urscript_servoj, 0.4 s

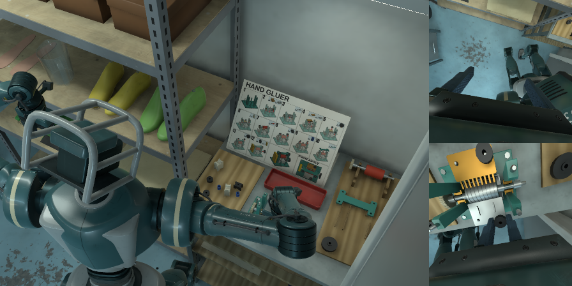R joints 40 121 -79 128 -91 48 -151, 188 -487 102, 1 0 -100, -33 -94 0, 25. L joints 130 60 -75 128 -40 112 -118, 229 221 432, 0 0 -100, -34 -94 0, 110. Torso joints 382. Base. Camera -501 -402 1421, 61 10 -79, 14 -99 -2
servoj([0.6964, 2.1096, -1.3872, 2.2300, -1.5916, 0.8445, -2.6298]) # right
rq_move(197) # right
servoj([2.2717, 1.0490, -1.3079, 2.2395, -0.6927, 1.9620, -2.0624]) # left
rq_move(0) # left
set_torso([0.382])
set_base([0.000, 0.000, 0.0000])

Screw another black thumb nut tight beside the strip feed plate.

servoj([0.6934, 2.1030, -1.3907, 2.2272, -1.5989, 0.8406, -2.6242]) # right
rq_move(207) # right
set_base([0.000, 0.000, -0.0001])
